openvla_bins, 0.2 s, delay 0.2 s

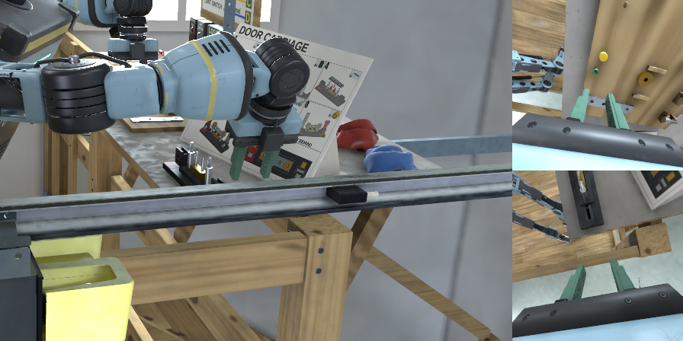R -9 0 1430, -23 76 61, 91 -6 41, 45. L -295 -194 2048, -3 98 22, 91 -6 41, 30. Base. Camera 555, 8 -95 -31

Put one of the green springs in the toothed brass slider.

128 128 128 128 128 128 105 124 141 135 128 128 128 70 128 128 128
